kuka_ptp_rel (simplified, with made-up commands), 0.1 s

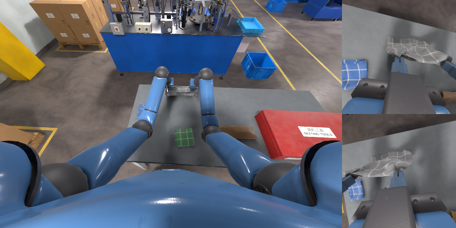R joints -3 33 86 7 -93 5, 698 -156 970, 42 14 -90, 3 -99 -14, 2. L joints -18 39 76 2 -89 14, 704 10 972, 40 -17 -90, -10 -98 14, 2. Torso joints 671. Base. Head 0 58. Camera 99 0 1582, 53 0 -85, 0 -100 0

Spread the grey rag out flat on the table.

R: PTP_REL {A1 -0.30, A2 -1.76, A3 1.85, A4 -0.10, A5 -0.36, A6 0.30}
R: GRIP(0.0)
L: PTP_REL {A1 0.04, A2 -1.60, A3 1.85, A4 0.40, A5 -0.97, A6 0.21}
L: GRIP(1.3)
